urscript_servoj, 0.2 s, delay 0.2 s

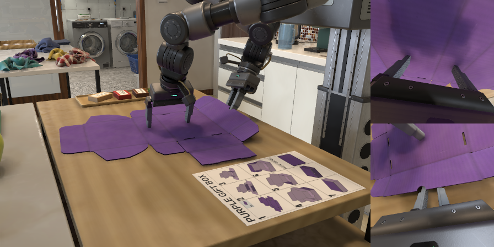R joints 82 -15 -127 117 -79 -50 54, 388 1 22, 51 13 -85, -3 -98 -17, 23. L joints 76 4 -100 55 -58 10 48, 590 -2 18, -4 -37 -93, 100 -9 -1, 105. Torso joints 834. Base. Camera 938 903 351, -38 -86 -33, -91 40 0
servoj([1.4382, -0.2546, -2.2247, 2.0338, -1.3826, -0.8720, 0.9425]) # right
rq_move(203) # right
servoj([1.3252, 0.0685, -1.7396, 0.9631, -1.0085, 0.1778, 0.8300]) # left
rq_move(11) # left
set_torso([0.834])
set_base([0.000, 0.000, 0.0000])

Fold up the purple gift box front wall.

servoj([1.4397, -0.2342, -2.2086, 2.0103, -1.3562, -0.8633, 0.9104]) # right
rq_move(204) # right
servoj([1.3023, 0.0620, -1.7449, 0.9381, -0.9973, 0.1756, 0.8305]) # left
rq_move(12) # left
set_torso([0.833])
set_base([0.000, 0.000, 0.0002])
